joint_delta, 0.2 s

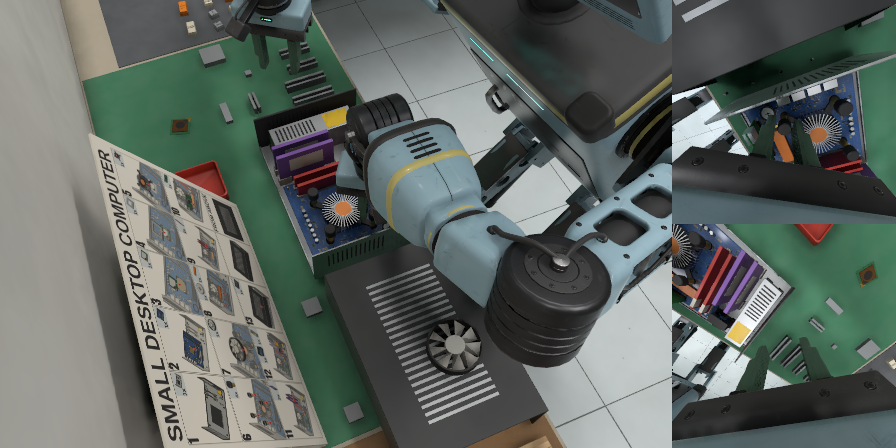R joints 149 64 -101 127 108 -93 18, 401 -278 956, -1 0 -100, 70 -71 -1, 43. L joints 135 14 -102 114 98 -77 -33, 387 -1 859, 0 0 -100, 75 -66 0, 23. Torso joints 330. Base. Camera 668 400 1641, -24 -45 -86, -87 50 -2

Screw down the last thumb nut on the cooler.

R499500500500499501500500 L515496485500511516796500
